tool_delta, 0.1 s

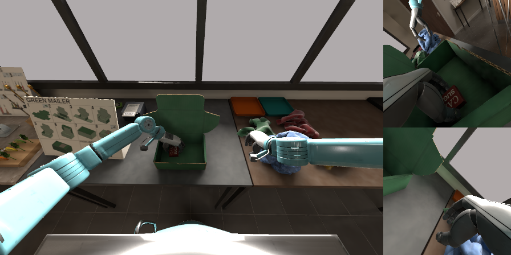R 256 486 303, 0 100 9, 1 -9 100, 32, tips 15 23 124, 21 70 125, 4 70 125. L -90 584 350, 0 100 0, -100 0 -5, 43, tips 15 -14 124, 21 -72 125, 4 -72 125. Base. Head 0 49. Camera 1452, 0 75 66, 100 0 0

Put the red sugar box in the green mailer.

R500500500500500500499t500500501i500499500m500500500 L500500501500500500504t500503500i500497500m500497500 B500500500 E501500
